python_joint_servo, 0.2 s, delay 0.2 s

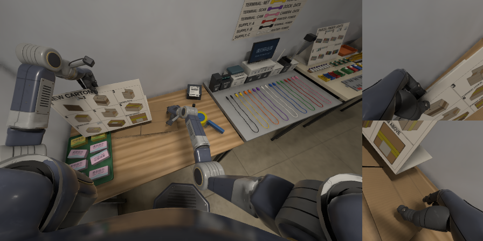R joints -44 36 35 54 7 -46 -38, 577 93 848, 10 9 -99, 73 67 14, 51, tips 69 39 113, 21 104 125, 4 106 125, -13 107 122, -28 104 102. L joints 67 68 -55 88 51 -89 19, 525 442 1127, -5 -2 -100, -96 -29 6, 0, tips 15 -35 124, 21 -47 125, 4 -46 124, -13 -47 122, -27 -49 110. Torso joints 679. Base. Head 3 56. Camera 105 7 1528, 55 3 -83, 6 -100 0
right.servo_j([-0.760, 0.620, 0.605, 0.947, 0.116, -0.803, -0.666])
right.gripper.move(0.051)
right.move_thumb(0.069, 0.039, 0.113)
right.move_index(0.021, 0.104, 0.125)
right.move_middle(0.004, 0.106, 0.125)
right.move_ring(-0.013, 0.107, 0.122)
right.move_little(-0.028, 0.104, 0.102)
left.servo_j([1.172, 1.189, -0.954, 1.533, 0.882, -1.561, 0.333])
left.gripper.move(0.000)
left.move_thumb(0.015, -0.035, 0.124)
left.move_index(0.021, -0.047, 0.125)
left.move_middle(0.004, -0.046, 0.124)
left.move_ring(-0.013, -0.047, 0.122)
left.move_little(-0.027, -0.049, 0.110)
torso.move(0.679)
base.move(0.000, 0.000, 0.000)
head.move(0.060, 0.978)

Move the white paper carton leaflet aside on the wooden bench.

right.servo_j([-0.741, 0.579, 0.615, 1.012, 0.132, -0.830, -0.669])
right.gripper.move(0.044)
right.move_thumb(0.090, 0.047, 0.095)
right.move_index(0.021, 0.106, 0.125)
right.move_little(-0.028, 0.105, 0.102)
left.servo_j([1.114, 1.193, -0.956, 1.533, 0.876, -1.560, 0.355])
left.move_thumb(0.017, -0.073, 0.105)
left.move_index(0.018, -0.022, 0.111)
left.move_middle(0.006, -0.033, 0.115)
left.move_ring(-0.012, -0.045, 0.121)
base.move(0.001, 0.005, 0.032)
